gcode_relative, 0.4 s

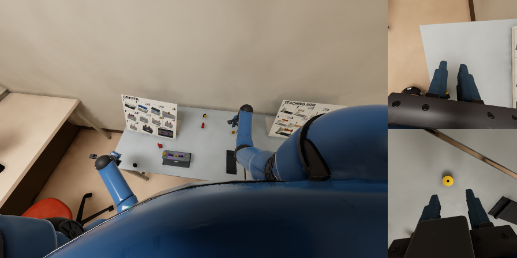R 482 -461 92, 0 0 -100, -98 -22 0, 47. L 468 396 127, 43 20 -88, 72 -66 20, 21. Base. Head -16 60. Camera 94 -19 948, 48 -13 -87, -27 -96 0

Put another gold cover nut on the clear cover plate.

T1 G91 G1 X0.8 Y-6.0 Z-15.0 A0.0 B0.0 C0.6 S46.7
